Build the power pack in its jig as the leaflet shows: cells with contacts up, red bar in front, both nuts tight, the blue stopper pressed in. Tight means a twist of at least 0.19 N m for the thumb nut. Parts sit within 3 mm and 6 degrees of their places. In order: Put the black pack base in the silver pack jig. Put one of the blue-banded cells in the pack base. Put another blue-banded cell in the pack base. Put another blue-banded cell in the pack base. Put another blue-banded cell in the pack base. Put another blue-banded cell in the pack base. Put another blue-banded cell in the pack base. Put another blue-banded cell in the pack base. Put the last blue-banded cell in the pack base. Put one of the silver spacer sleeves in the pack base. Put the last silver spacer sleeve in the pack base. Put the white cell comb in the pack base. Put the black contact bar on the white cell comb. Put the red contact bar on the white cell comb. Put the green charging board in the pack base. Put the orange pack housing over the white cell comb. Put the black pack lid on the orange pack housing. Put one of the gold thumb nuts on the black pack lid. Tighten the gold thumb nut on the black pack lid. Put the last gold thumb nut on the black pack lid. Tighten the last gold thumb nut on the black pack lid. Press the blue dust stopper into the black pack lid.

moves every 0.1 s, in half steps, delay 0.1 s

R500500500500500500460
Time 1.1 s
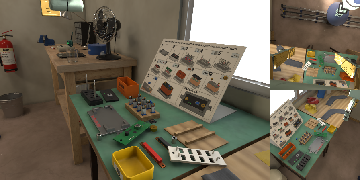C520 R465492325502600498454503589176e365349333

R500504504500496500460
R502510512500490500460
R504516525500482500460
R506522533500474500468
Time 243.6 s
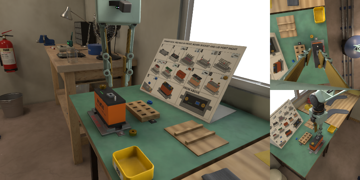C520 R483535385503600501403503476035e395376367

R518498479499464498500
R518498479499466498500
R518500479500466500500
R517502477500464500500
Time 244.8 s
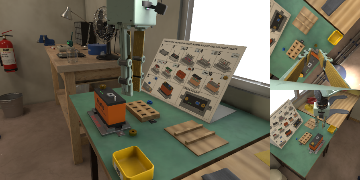C520 R495536370501600503449503414035e402382359

R508572489499488498500
R503588496
R497590499
R499580498
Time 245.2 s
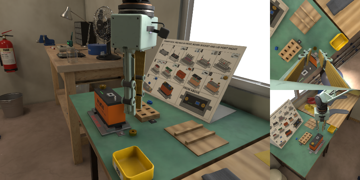C520 R496552368500600503457502410035e408389358

R499562498
R500542500
R500520500
R500506500502500499500
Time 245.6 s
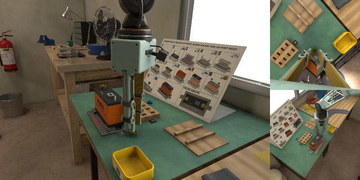C520 R496564368500600502456502410035e414397359

hold
hold
R500508500
R502520499
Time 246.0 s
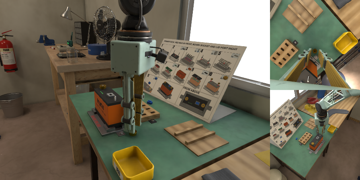C520 R496564368501600503456503410035e414397359

R502526499
R500522500
hold
R500504500
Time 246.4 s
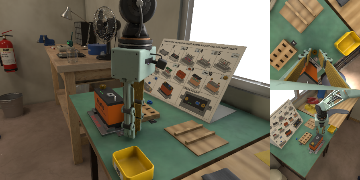C520 R496569368500600503456503410035e416400359

hold
hold
R500500500500500500477
hold
hold
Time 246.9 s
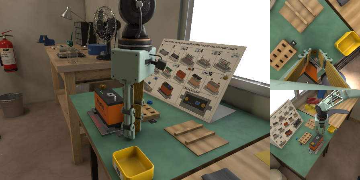C520 R496569368500600503456503410035e416400359

hold
hold
hold
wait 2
R502480499
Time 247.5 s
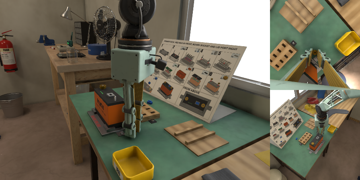C520 R496569368500600503456503410023e416401359

R502460499
R504434498
R504422498
R502406499
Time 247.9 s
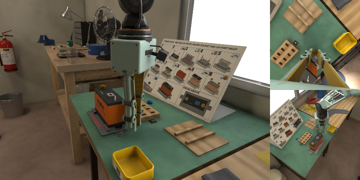C520 R497562367501600503456504410023e413396358

R498400501
R492404506499498503500
R484416513499494503500
R475446520499482503500
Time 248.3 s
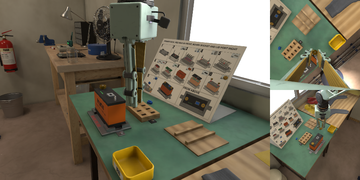C520 R497541368501600503457504410023e404384358

R466474525499470503500
R460494528500464500500
R454498529501464502500
R460500526501468502500
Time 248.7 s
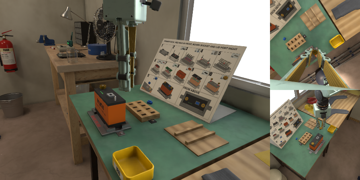C520 R490534373501600503475503403023e398377360

R467504522501474502500
R477512517499484503500
R487518509501490502500
R495524503501496502500
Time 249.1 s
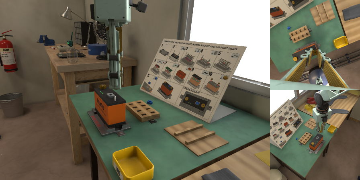C520 R483535377500600503494503400023e394374363

R498526501
R500516500
hold
hold
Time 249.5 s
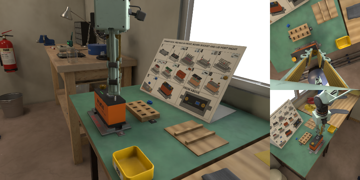C520 R483540378499600503495503400023e396376364

hold
R501506502
R501508502
R503510501
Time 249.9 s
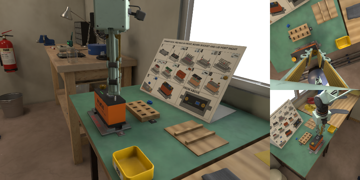C520 R482539378499600503495503400023e396376364

R502508499
R500508500
R500508500
hold
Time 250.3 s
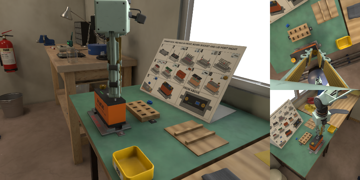C520 R483541378499600503495503400023e397377364

hold
hold
R500502500
R498506501
R498508501
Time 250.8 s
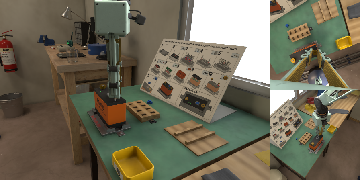C520 R483542378500600503495503400023e398378364

R500506500
R500504500
R500506500
hold
hold
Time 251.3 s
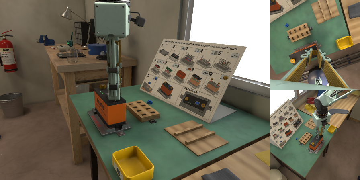C520 R483543378500600503495503400023e398378364

R498506501500512500500
R499506503500528500500
R501506502500544500500
R501506502500558500500
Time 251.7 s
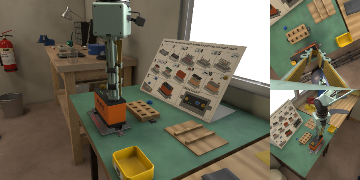C520 R482543378500600503482503402023e398378364

R500506500500572500500
R498506501500578500500
R500506500500582500500
R498506501500584500500
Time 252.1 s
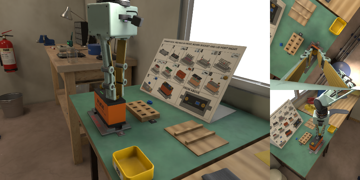C520 R482543378502600502435503424023e398378364

R500506500500584500500
R498506501502584499500
R498506501503582501500
R498506501501582502500
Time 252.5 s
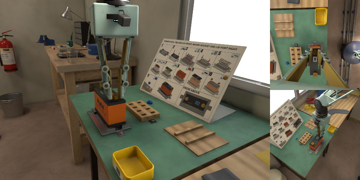C520 R481543379504600501403504476023e398378364

R500506500501584502500
R498506501500586500500
R498506501500584500500
R499506503500584500500
